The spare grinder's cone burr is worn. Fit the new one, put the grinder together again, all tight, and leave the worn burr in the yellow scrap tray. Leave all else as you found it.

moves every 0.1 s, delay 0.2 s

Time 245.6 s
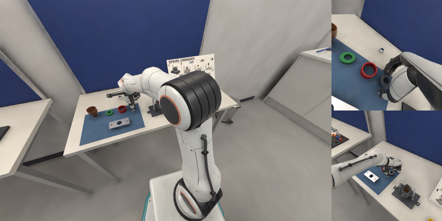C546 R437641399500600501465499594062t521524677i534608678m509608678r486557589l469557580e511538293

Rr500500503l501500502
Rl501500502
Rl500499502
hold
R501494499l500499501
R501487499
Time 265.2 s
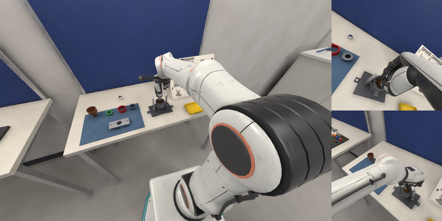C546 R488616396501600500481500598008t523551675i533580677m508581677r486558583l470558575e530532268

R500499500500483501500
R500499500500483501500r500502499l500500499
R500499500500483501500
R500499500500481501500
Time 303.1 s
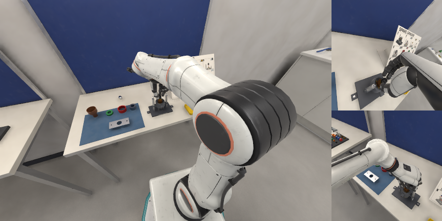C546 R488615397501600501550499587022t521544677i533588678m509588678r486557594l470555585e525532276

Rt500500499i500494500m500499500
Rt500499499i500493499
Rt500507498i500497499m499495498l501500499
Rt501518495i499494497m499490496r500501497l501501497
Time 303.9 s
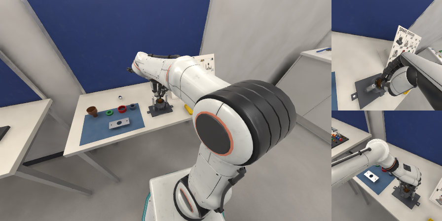C546 R488615397501600501549499587009t521550676i534579678m509582678r486557591l470556582e525532276

R501499500500488501500t501519494m500489495r500501496l500500497
R501499500500481501500t501520493i498491497r500501496l500501497
R501499500500476500500t502523492i497490496m499487494r500501496l500501497
R501499499501475500500t502526491i497489496m499486494r499501496l500501497
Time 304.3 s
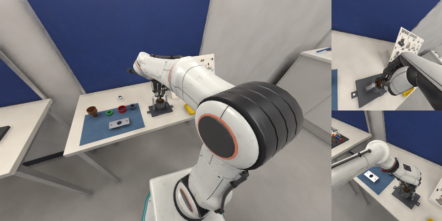C546 R488615396501600501544499590009t522551676i534579678m509582678r486557587l470557578e526532274

R501499499501476501500t502527490i497488495m499486493l500501497
R501499500500478501500r499502498
R501499500500481501500r500502498l500501499
R501499499500482501500
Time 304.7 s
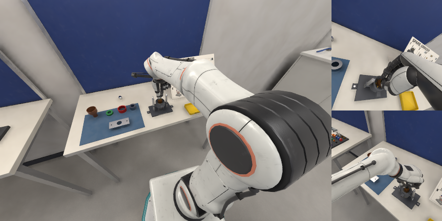C546 R488615396501600500506499600008t521551676i533579678m508582678r486558581l470558574e529532269

R501500499500483501500
R501500500500484501500
R501500500500484501500
R501500500500484501500
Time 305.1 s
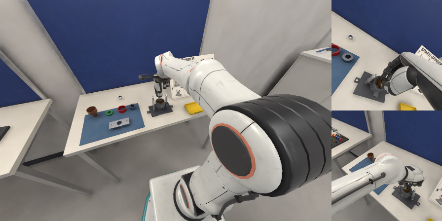C546 R488615396501600500478500597008t521551676i533579677m508581678r486560580l469559573e530532268

R501500500500484501500
R500500500500483501500
R500500500500482501500
R500500500500481501500
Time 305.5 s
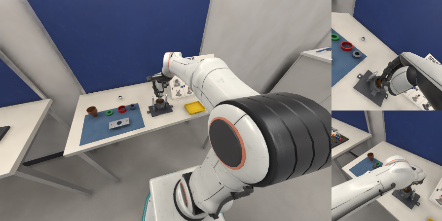C546 R489615396500600500455500589008t521551676i533579677m508581678r486560580l469559573e529532269

R500499501499480501500
R500499501499479501500
R500499501499478501500
R500499500500476500500
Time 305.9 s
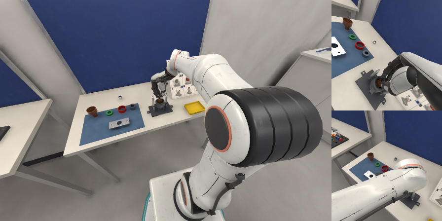C546 R489615396500600501431499572008t521550676i533578677m508581678r486560580l469559573e529532275

R499499500500475500500
R499499500499479501500
R499500500498485501500
R499500500499491500500
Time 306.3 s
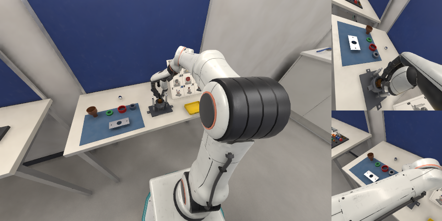C546 R489615396500600501412500548008t522551676i533578677m508581678r486560580l469559573e528533284

R498500500499497500500
Rt500527490i498489496m500488495r499501499
hold
Rt500521493i498492497m500491496
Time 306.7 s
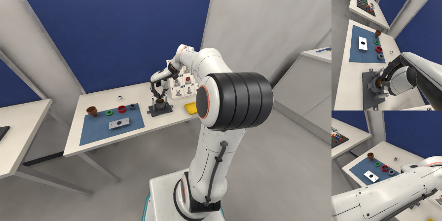C546 R489615396500600501405500530008t522550676i533578677m508581677r486560580l469559573e528534289

Rt500507498i499498499m500497498r501500500
Rt500499500i500501500m499500500
R499500500t500499500i500502500m500501500
Rt500499500i500502500m500502500
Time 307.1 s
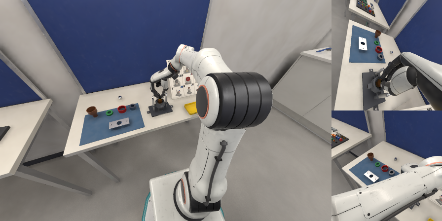C546 R489615396500600500405500530009t521549677i534578677m508581678r486560580l469559573e528535289

Rt500499500i500503500m500503500
Rt500496499i500507500m500506500r499499502l500499502
Rt500496499i500507500m500506500r499498506l500500504
Ri500506501m501504500r500498505l501497507
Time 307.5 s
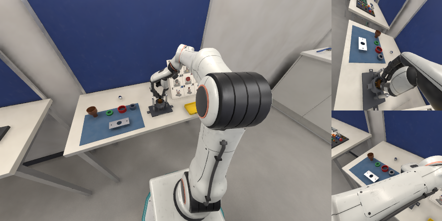C546 R489615396500600500405500530015t522546677i534581677m508584678r486560580l469559573e528535289

Rt500500501m501502500r500498509l500499504
Rt500501500l501497505
Rt500501500r500499506l501498504
Rr500500503l501498504
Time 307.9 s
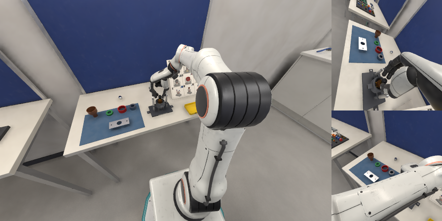C546 R489615396500600500405500530025t521542676i534589678m509589678r486558587l469557579e528535289

Rr500500502
Rl500501502
R500499499500501500500l500501501
R500499499500506500500
R501499499500512500500
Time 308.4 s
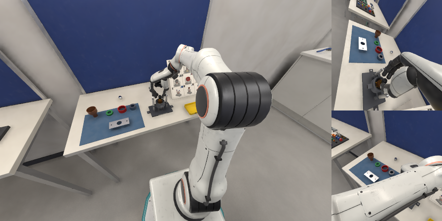C546 R489615396500600500405500530024t522544676i534589678m509589678r486557593l470555583e528535289

R501498499500518500500
R500499500501523500500
R500499499501525500500
R501499498501524500500
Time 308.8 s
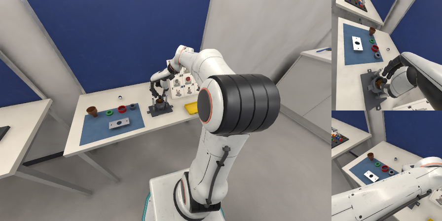C546 R489615396500600499409500542024t522544676i534589678m509589678r486557593l470556584e528534285

R501499499501523500500
R501499499501521500500
R501499499501519499500
R501499499501518499500
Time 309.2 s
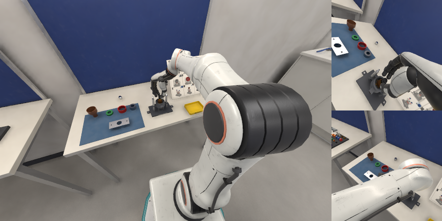C546 R489615396499600499433500575024t522544676i534589678m509589678r486557593l470556584e529532275

R500499499501517499500
R499499499501516499500
R500499499501516500500
R500499499501516500500
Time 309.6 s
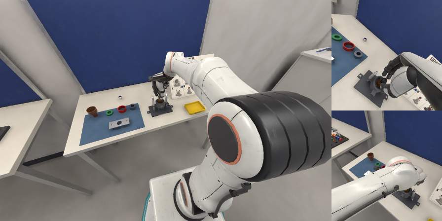C546 R489615396499600500457500590024t522544676i534589678m509589678r486557593l470556584e529532270

R500499499500516499500
R500500500500516499500
R501499500500517499500
R501499499500519499500
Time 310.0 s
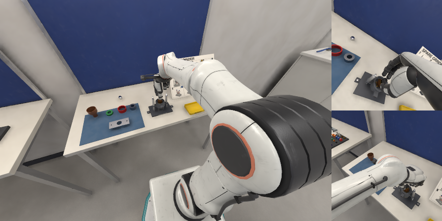C546 R488615396499600500480500598024t522544676i534589678m509589678r486557593l470556584e530532267

R500499499500521499500
R500500499500523499500
R500500500500525499500
R500500500500525499500
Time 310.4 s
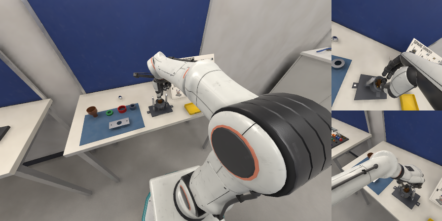C546 R488615396499600501509499600024t522544676i534589678m509589678r486557593l470556584e529532268

R500500500500521499500
R500500500500515499500
R501500499499508499500
hold
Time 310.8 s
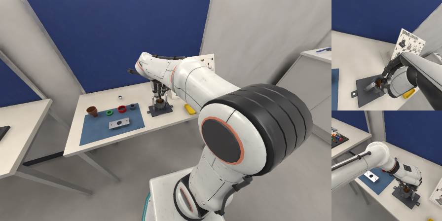C546 R488614397500600502543498590024t522544676i534589678m509589678r486557593l470556584e527532273

hold
Rt500502500i500497500m500497500
Rt500504500i500495500m500495500
Rt500504500i500495500
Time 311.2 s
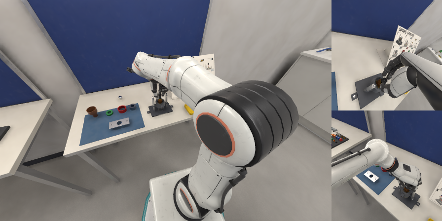C546 R488615396500600501549499587024t522544676i534589678m509589678r486557593l470556584e526532275

Rt500504500i500494500m500495500
Rt500504500i500494500m500495500
Rt500504500i500494500m500500499
Rt500504499i499497499m500497499
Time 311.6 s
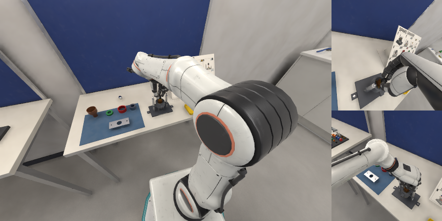C546 R488615396501600501549499587014t522548676i534583678m509584678r486557593l470556584e525532275

Rt501514496i498493497m499493497r500501497l501500497
Rt502518494i498491496m499490496r500500496l501501496
Ri498491496r500500496
R501499499500499500500t502518494i498490496m500490496r500500496l501501496
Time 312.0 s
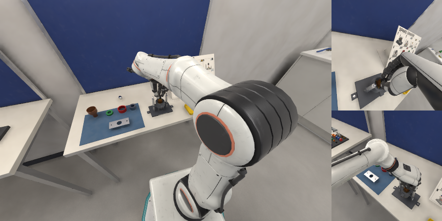C546 R488615396501600501549499587011t522550676i534581679m509583678r486557593l470556584e525532275

R501499499500494500500r500500496
R501499500500488501500t501518494r500501496l500501497
R501500500500481501500t501520494i497489497m499489496r500501496l500501497
R500500500500476500500t501522492i497488496m499488495r500501496l500501497
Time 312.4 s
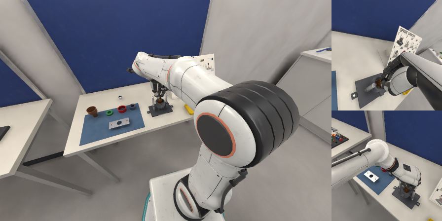C546 R488615396501600501546499589009t522551676i534580678m509582678r486557587l470557578e526532274

R500500499500475500500t501525491i497487496m499488495r499501496l500501497
R501500499500477501500t502526490i497487495m500488494l500501497
R501500500501479501500r499502498
R501500500501481501500t501526490r500502498l500501499
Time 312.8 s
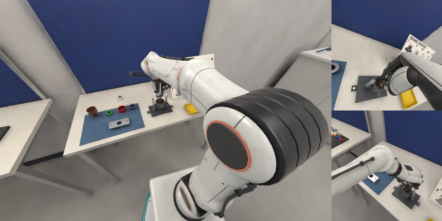C546 R488615396501600500514500599008t522551676i534579678m508581678r486558582l470558574e529532270

R501500499500482501500
R501500500500483501500
R501500500500484501500
R501500500500484501500
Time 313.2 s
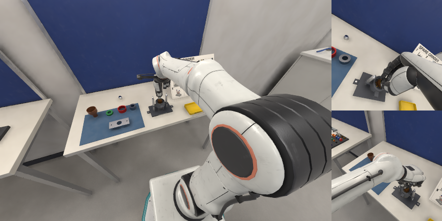C546 R488615396501600500484500599008t522551676i533579678m509581677r486560580l469560572e530532268

R500500500500484501500
R500500500500484501500
R500500500500483500500
R500500500500482500500
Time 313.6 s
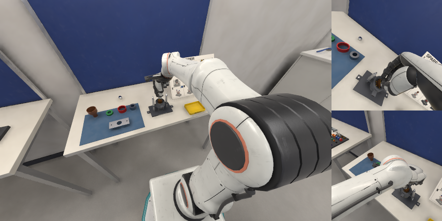C546 R488615396500600501460499592008t522551676i533579678m509581677r486560580l469560572e529532269

R500500500499481501500
R500500500499480501500
R500500500500479501500
R500500500500477500500
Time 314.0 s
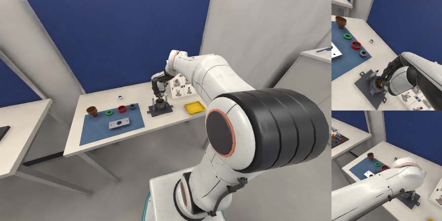C546 R489615396500600501437500578008t522551676i533579678m509581677r486560580l469560572e529532273

R499500500499475500500
R499500500499475500500
R499500500499479501500
R499500500498484501500
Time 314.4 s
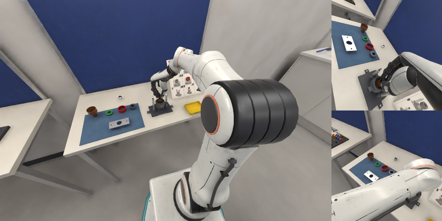C546 R489615396500600501414499552008t522550676i533578678m509581677r486560580l469560572e528533281

R499500500498492500500
hold
hold
R499499500500500500500
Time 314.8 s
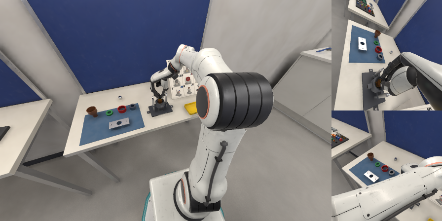C546 R489615396499600500405499530008t522550676i533578678m509580677r486560580l469560572e528534289

Rt500527490i498489496m499489496r499501499
R499497499
hold
R499497499
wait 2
Rt499514496i499495498m500495498
Rt501500500i500499500m500499500
Rt500499500i500501500m500501500
Rt500499500i500502500m500502500
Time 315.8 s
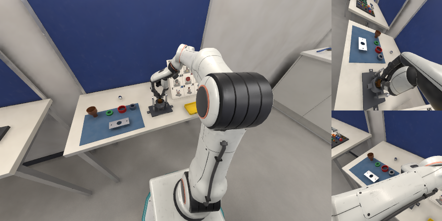C546 R489614396499600500405499530008t522550677i534578678m508580678r485561579l469560572e528534289

Rt500499500i500503500m500503500
Rt500499499i500503500m500503500
Rt499495499i500508500m500507500r500500504l501497503
Rt499495499r500498505l500498504
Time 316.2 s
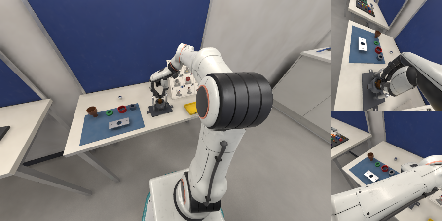C546 R489614396499600500405499530014t522546677i534581678m508583678r485561579l469560572e528534289

Rt499497500i500506500m501504500r500497510l501497508
Rt500501500l501499505
Rr500500505
Rr500500503l500500502
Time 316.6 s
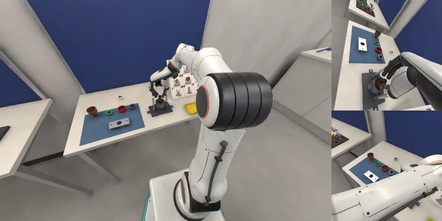C546 R489614396500600500405500530026t521542676i534589678m509589678r485558588l469556579e528534289

Rr500500503l500500502
Rl500500502
Rr500499502l501500502
R500500500
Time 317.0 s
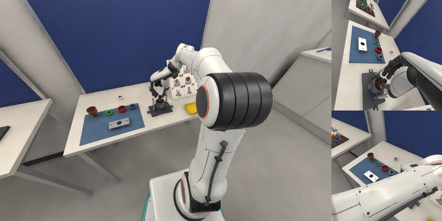C546 R489614396500600500405500530024t522543676i534589678m509589678r485558593l469556582e528534289

R500502500l501499502
R501502499500503500500
R501501499500508500500
R500499499500515500500
R500499499500522500500
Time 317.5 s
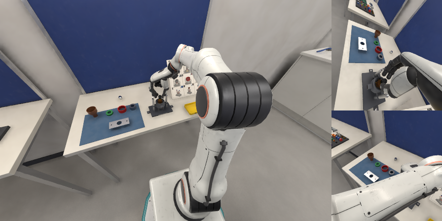C546 R489615396500600500405500532024t522543676i534589678m509589678r486557594l470555584e528534289

R501499499501525500500
R501498499501524500500
R501498499501523500500
R501499499502522500500
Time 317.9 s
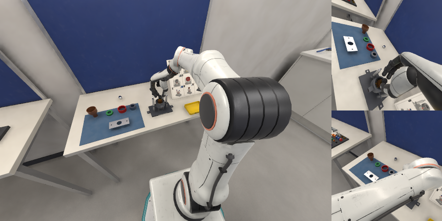C546 R489615396500600499416500554024t522543676i534589678m509589678r486557594l470555585e528533280

R500499499502520500500
R500499499501518499500
R500499499500518499500
R500499499501517499500
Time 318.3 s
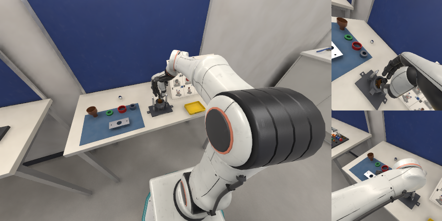C546 R489615396499600500442499581024t522543676i534589678m509589678r486557594l470555585e529532272

R500499499501516500500
R500499499501516500500
R500499500500516499500
R500500500500516499500
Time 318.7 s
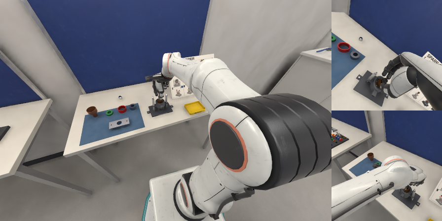C546 R488615396499600500462500592024t522543676i534589678m509589678r486557594l470555585e529532268

R501500500500517499500
R501500499500518499500
R500500499500520499500
R500500499500521499500
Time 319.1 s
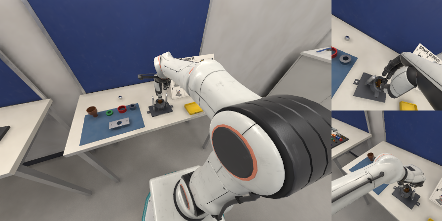C546 R488615396499600501486499599024t522543676i534589678m509589678r486557594l470555585e530532267

R501500500500523499500
R501499500500526499500
R500499500500524499500
R500500500499519499500
